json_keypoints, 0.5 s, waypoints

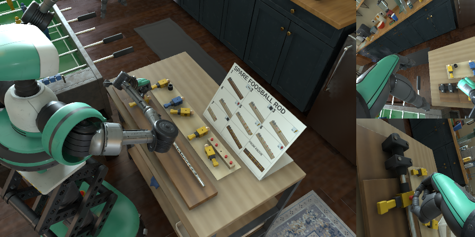R 503 -51 849, 12 -28 -95, 93 37 0, 0, tips 18 40 106, 20 50 107, 7 44 67, -10 40 59, -21 40 54. L 509 65 1270, 0 0 -100, -100 0 0, 96, tips 15 12 123, 21 -106 124, 4 -106 125, -13 -107 122, -28 -104 102. Base. Camera -204 -790 1890, 51 39 -77, 60 -80 0
{"right": {"points": [489.2, -16.8, 962.8, 493.8, -54.6, 848.6, 512.4, -47.3, 848.7], "thumb": [17.6, 40.3, 106.2], "index": [19.6, 49.9, 107.3], "middle": [6.8, 43.7, 67.1], "ring": [-9.7, 40.1, 59.3], "little": [-21.3, 40.0, 53.6]}, "left": {"points": [508.7, 64.8, 1389.6, 451.1, 64.5, 1269.4, 567.1, 64.7, 1269.8], "thumb": [15.1, 12.0, 123.1], "index": [21.1, -105.7, 124.2], "middle": [4.0, -106.2, 125.3], "ring": [-12.5, -106.9, 121.5], "little": [-28.1, -104.4, 102.2]}, "base": [0.0, 0.0, 0.000]}

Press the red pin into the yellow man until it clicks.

{"right": {"points": [488.7, -18.0, 954.8, 493.2, -55.7, 840.5, 511.8, -48.4, 840.6], "thumb": [19.6, 55.2, 96.2], "index": [22.2, 37.8, 98.6], "middle": [6.8, 44.7, 63.2], "ring": [-10.2, 41.5, 56.5], "little": [-21.3, 41.0, 51.6]}, "left": {"points": [508.5, 64.8, 1389.5, 451.1, 64.4, 1269.3, 567.1, 64.7, 1269.8]}}
